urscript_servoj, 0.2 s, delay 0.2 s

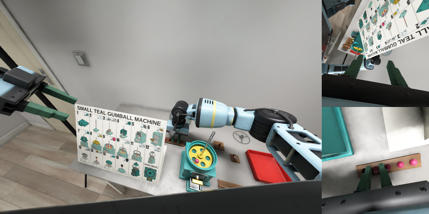R joints 83 28 -92 91 -96 82 -100, 433 -115 26, -17 5 -98, 31 95 0, 20. L joints 126 76 -91 121 130 -71 -34, 359 238 372, 11 -66 -74, 99 17 0, 59. Torso joints 503. Base. Camera 116 -7 575, 74 -6 -67, -8 -100 0
servoj([1.4547, 0.4954, -1.6000, 1.5816, -1.6694, 1.4291, -1.7410]) # right
rq_move(210) # right
servoj([2.2000, 1.3341, -1.5912, 2.1065, 2.2735, -1.2424, -0.5940]) # left
rq_move(118) # left
set_torso([0.503])
set_base([0.000, 0.000, 0.0000])

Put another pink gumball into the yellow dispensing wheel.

servoj([1.4488, 0.4921, -1.6028, 1.5737, -1.6742, 1.4227, -1.7441]) # right
set_base([0.000, 0.000, -0.0001])
